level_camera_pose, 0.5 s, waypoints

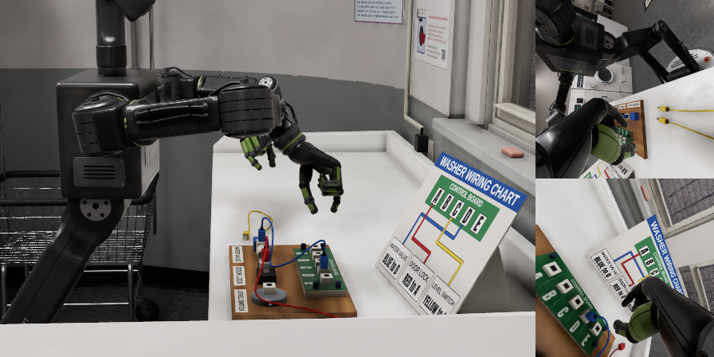R 119 448 1718, 9 93 -36, 97 0 26, 15, tips 15 26 124, 15 68 125, 6 44 74, -10 40 66, -21 39 60. L -5 444 2139, 39 82 -41, 73 0 68, 17, tips 15 -24 125, 15 -70 126, 7 -43 74, -10 -40 66, -22 -39 59. Base. Camera 1478, 0 22 98, 100 0 0
R530612679509593464597500526015t500500500i500500500m500500500r500500500l500500500 L499611785539582459573500568017t500500500i500500500m500500500r500500500l500500500 B500500500

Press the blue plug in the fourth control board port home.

R529615680508593463597500523016l500499499 L499611785539582459573500569017t500501500
